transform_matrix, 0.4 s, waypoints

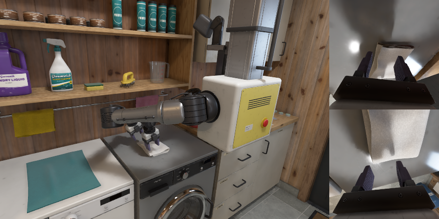R 424 169 78, 2 -21 -98, 7 -97 21, 56. L 592 183 76, 3 -36 -93, 6 -93 36, 54. Base. Camera -472 722 653, 78 -55 -31, -57 -82 4
right matrix: 0.997 0.070 0.021 0.424 0.073 -0.974 -0.213 0.169 0.006 0.214 -0.977 0.078; gripper: 0.056
left matrix: 0.998 0.063 0.028 0.592 0.069 -0.930 -0.361 0.183 0.003 0.362 -0.932 0.076; gripper: 0.054
base: 0.000 0.000 0.000

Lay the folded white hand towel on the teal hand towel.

right matrix: 0.997 0.072 0.017 0.424 0.074 -0.987 -0.141 0.171 0.007 0.141 -0.990 0.084
left matrix: 0.998 0.065 0.023 0.591 0.069 -0.968 -0.243 0.186 0.006 0.244 -0.970 0.084; gripper: 0.058
